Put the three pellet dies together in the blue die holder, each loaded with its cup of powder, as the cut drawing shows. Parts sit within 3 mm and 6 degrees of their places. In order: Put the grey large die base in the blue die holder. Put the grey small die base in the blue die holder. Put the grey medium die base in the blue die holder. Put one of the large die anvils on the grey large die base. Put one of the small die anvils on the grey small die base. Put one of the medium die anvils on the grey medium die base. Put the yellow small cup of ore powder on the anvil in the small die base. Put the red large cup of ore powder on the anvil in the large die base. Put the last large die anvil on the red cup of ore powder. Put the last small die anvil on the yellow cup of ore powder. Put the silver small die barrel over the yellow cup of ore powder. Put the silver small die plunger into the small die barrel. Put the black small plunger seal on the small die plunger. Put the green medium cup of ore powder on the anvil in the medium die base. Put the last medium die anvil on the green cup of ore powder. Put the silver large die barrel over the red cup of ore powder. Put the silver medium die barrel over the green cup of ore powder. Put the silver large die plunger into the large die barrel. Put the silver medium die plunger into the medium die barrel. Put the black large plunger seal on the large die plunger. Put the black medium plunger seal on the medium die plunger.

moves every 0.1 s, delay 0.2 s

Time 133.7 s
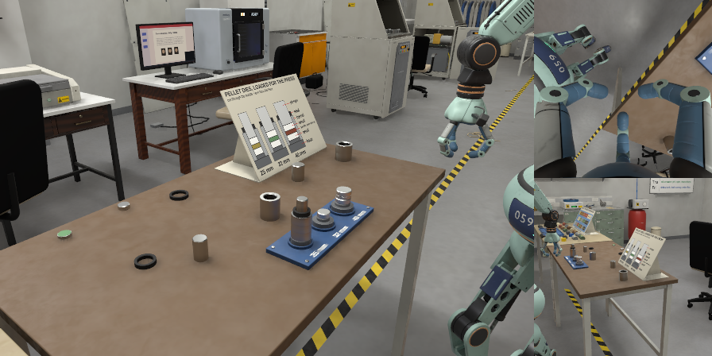C523 R620591493500600500416500554046t500469632i527515632m473515632e685467493

B438470531
B441471530
B443472529
B445473528
B448474527
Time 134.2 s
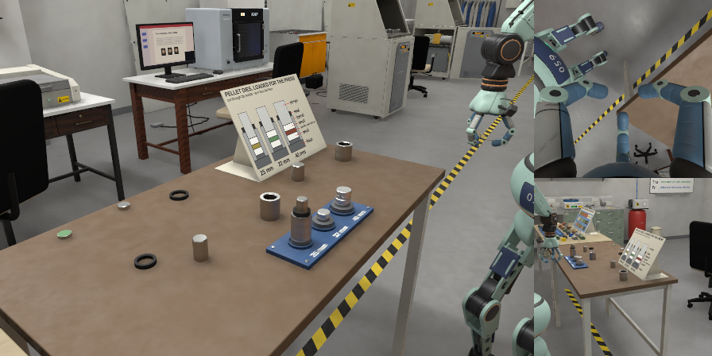C523 R648590516500600500409500543046t500469632i527515632m473515632e710467522

B451476526
B454478524
B458480522
B461481520
B464483518
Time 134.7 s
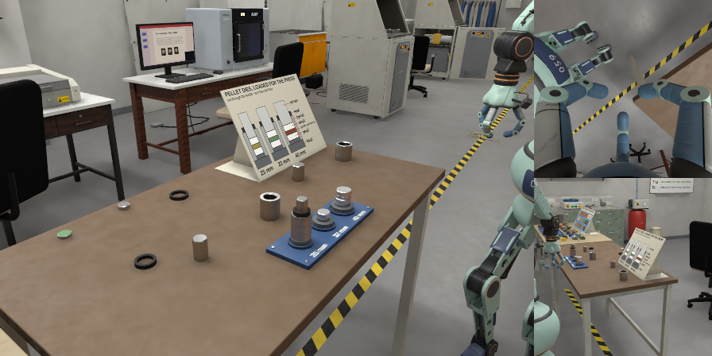C523 R666590536500600500406500533046t500469632i527515632m473515632e727467547

B469485516
B473487514
B477489512
B481492509
B486494507
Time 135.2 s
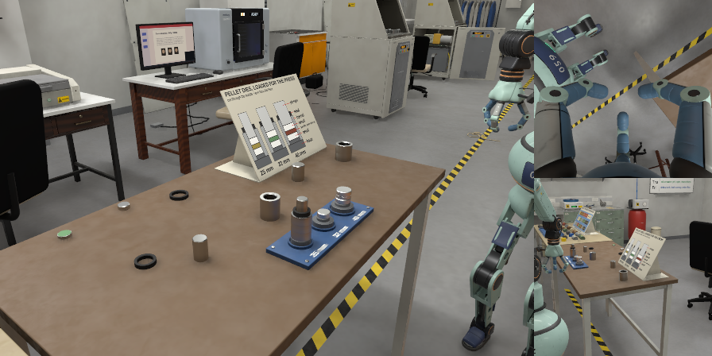C523 R677590550500600500404500527046t500469632i527515632m473515632e737467565

B491496505
B495498503
B499498498
B501497491
B502495481
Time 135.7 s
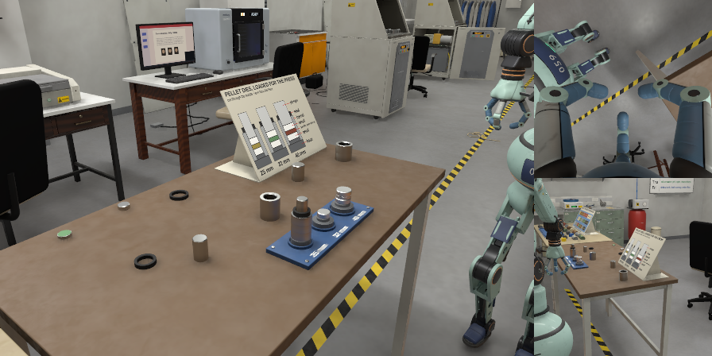C523 R680590555500600499403500524046t500469632i527515632m473515632e740467572

B503491471
B505488462
B506486454
B506483446
B507481439
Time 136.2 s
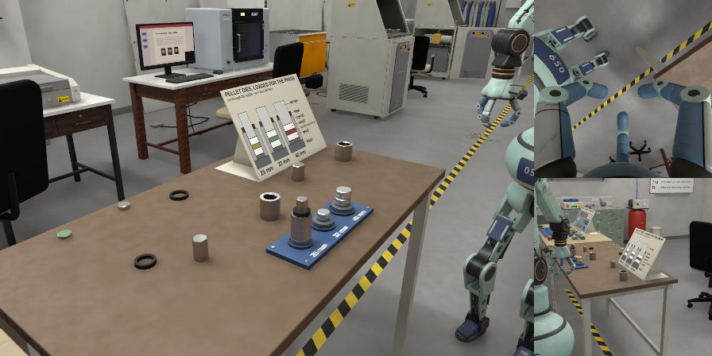C523 R675590563500600500405500532046t500469632i527515632m473515632e736467575

B508479433
B508478429
B508477425
R500500500 B509476421
B509476421
